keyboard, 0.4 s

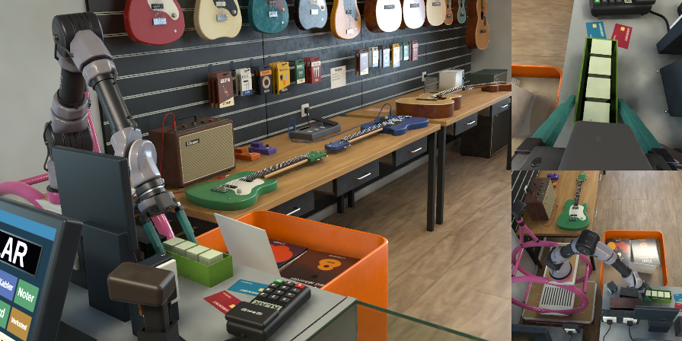R -207 521 1226, 40 84 -37, -68 0 -74, 80. Camera 1540, -1 27 96, 100 6 0

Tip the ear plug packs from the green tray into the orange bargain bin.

> d2 f13 s3
